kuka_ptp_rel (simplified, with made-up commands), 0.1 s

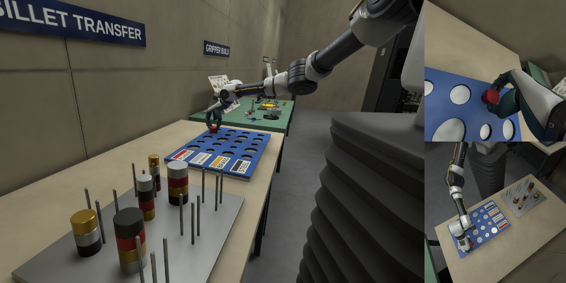R joints 9 58 52 49 -42 15, 357 -757 43, 0 0 -100, 74 -68 0, 32, tips 15 24 124, 23 71 125, 6 70 125, -10 43 56, -22 42 51. Torso joints 457. Base. Camera 368 284 339, 0 -94 -34, -100 -1 3

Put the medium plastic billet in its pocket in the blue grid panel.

PTP_REL {A1 0.51, A2 -0.27, A3 -0.61, A4 -0.08, A5 0.10, A6 -0.53}
GRIP(17.0)
